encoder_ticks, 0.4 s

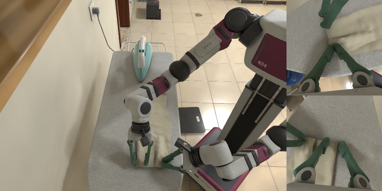R joints 52 21 37 -133 67 -52, 649 -157 917, 40 41 -82, 69 -72 -2, 28. L joints 40 -8 56 -151 56 -40, 579 -88 902, 46 -58 -67, -75 -66 5, 2. Torso joints 790. Camera 858 89 1642, -45 -49 -75, -74 68 0
2637,2282,2465,540,2809,1451,28,2506,1955,2683,330,2688,1588,2,790

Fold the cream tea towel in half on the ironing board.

2643,2274,2404,551,2766,1411,28,2511,1957,2669,336,2679,1584,30,790
